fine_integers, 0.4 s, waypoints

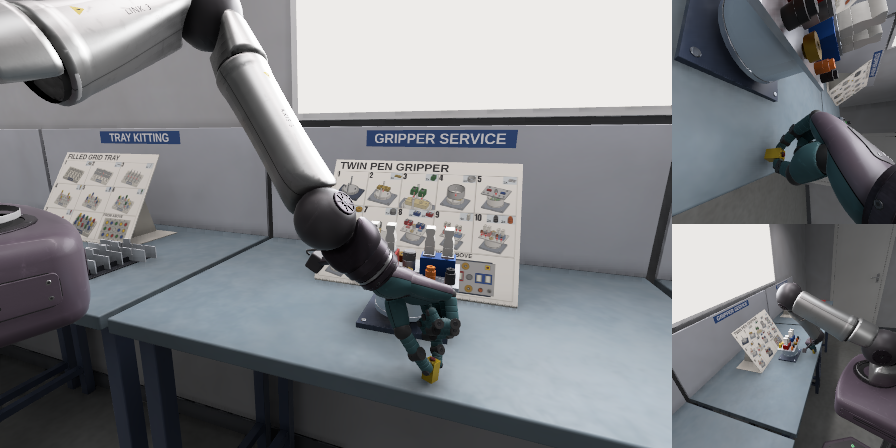R 447 -294 28, -16 -44 -88, 94 -34 0, 2, tips 15 35 124, 20 59 126, 7 44 69, -9 40 61, -20 39 55. Base. Camera 38 -441 311, 78 59 -23, 60 -80 1
44681,-29360,2850,22933,16093,-5706,183,1453,3461,12415,1951,5917,12594,657,4372,6899,-940,4022,6112,-2043,3896,5513,0,0,0

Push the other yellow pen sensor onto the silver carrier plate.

44754,-29349,10232,22937,16101,-5715,0,1963,6498,11003,2177,2856,11033,658,4373,6511,-998,4070,5787,-2070,3950,5254,7,-32,0
